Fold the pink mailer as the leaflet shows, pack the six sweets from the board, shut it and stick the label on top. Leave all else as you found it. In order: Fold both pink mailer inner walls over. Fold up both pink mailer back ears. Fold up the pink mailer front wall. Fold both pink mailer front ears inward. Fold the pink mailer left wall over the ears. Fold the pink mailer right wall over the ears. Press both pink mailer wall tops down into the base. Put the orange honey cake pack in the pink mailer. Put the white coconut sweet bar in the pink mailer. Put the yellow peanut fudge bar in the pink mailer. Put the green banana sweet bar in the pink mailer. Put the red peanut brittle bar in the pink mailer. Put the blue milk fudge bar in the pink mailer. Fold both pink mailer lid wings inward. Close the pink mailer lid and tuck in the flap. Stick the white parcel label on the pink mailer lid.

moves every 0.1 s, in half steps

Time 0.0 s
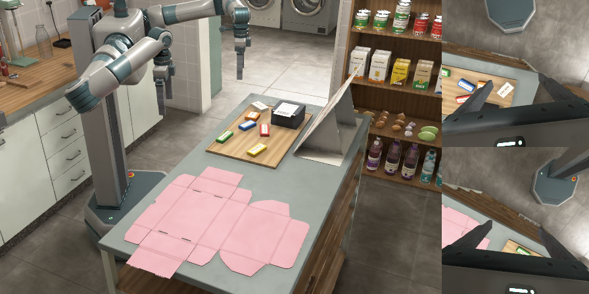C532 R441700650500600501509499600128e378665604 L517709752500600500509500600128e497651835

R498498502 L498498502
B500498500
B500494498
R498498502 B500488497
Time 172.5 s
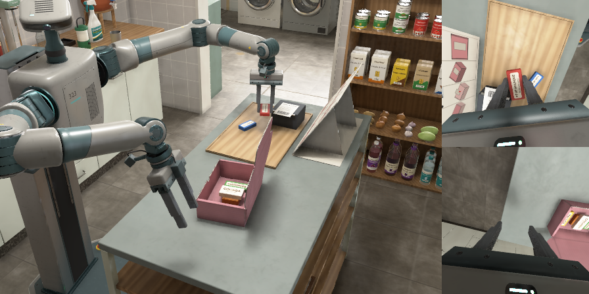C532 R473705493533594490529500596075e378629457 L539719673499600500401499513039e471652726

L429486388500572500500e517484469
L413490359500588500500
L407492340500598500500
L409492330500604502500
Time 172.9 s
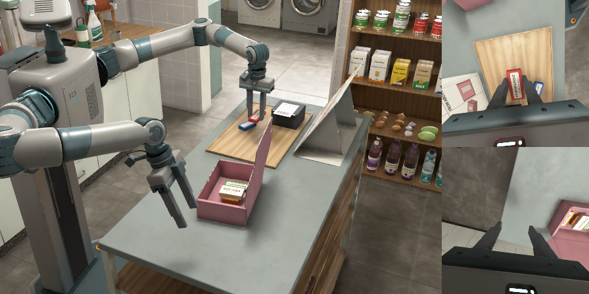C532 R473706493533594490529500596075e378629457 L527717654500600501415500553039e475650721

L415494321500606502500
L423498316500608502500e552494379
L429500314500608502500e552496360
L436498313500606500500e546494352
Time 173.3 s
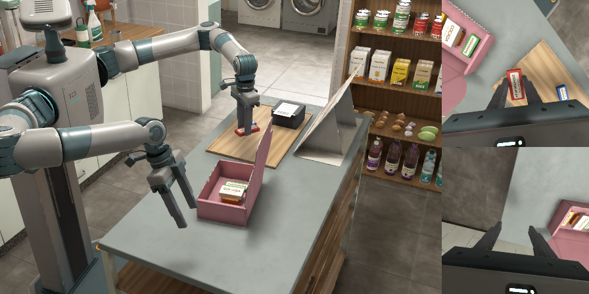C532 R473705492533594490529500596075e378629457 L515717625500600501459499591039e482649704

L440500312498600500500e540500341
L444500313498592500500e531502335
L446500313498576500500e522506331
L446498313498560500500e511504324
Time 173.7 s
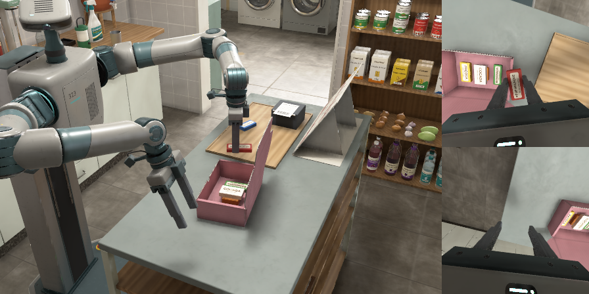C532 R473706492533594490529500596075e378629457 L506717596500600501509499600039e488648679

L448498314498542500500
L451500317498528500500
L456510332
L461524354
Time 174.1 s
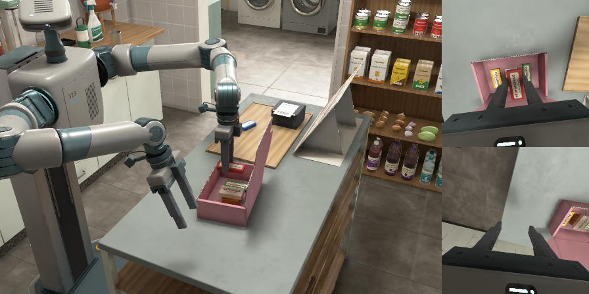C532 R473706492533594490529500596075e378629457 L499718567499600501529499596039e487649651

L472548389498502498500
L480572424
L489588459
L492592482
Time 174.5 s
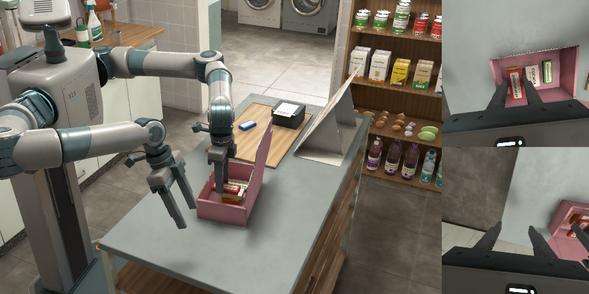C532 R472706492534594490529500596075e378629457 L495727551500600501530499595039e484655635

L495582495
L498568500
L500548502
L498530502
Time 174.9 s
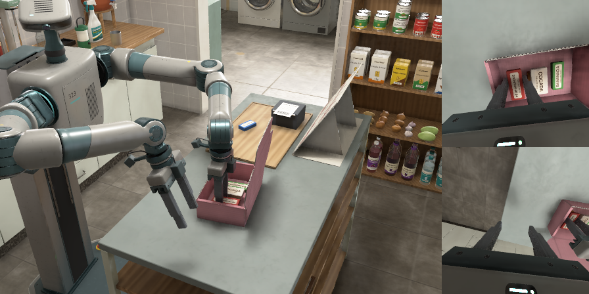C532 R473706492534594490529500596075e378629457 L495739550500600501530499595039e484662634

hold
hold
L500500502
hold
hold
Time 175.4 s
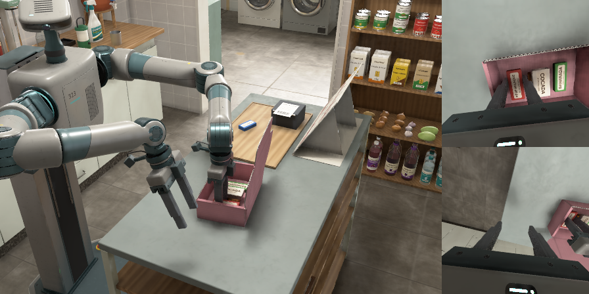C532 R473706492534594490529500596075e378629457 L495741550500600501530499595039e484663634

hold
hold
hold
L499496506
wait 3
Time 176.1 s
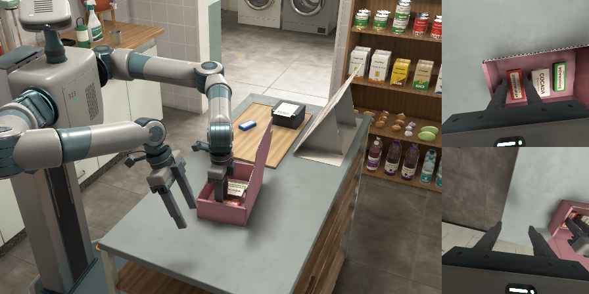C532 R473706492534594490529500596075e378629457 L495741550500600501530499595039e484663634

hold
L499498504500500500515
hold
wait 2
L498492502
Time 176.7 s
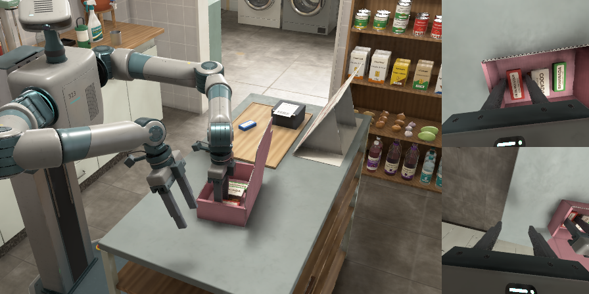C532 R473706492534594490529500596075e378629457 L495741550500600501530499595054e484663634

L498478502
L498456502
L497430503
L500410510
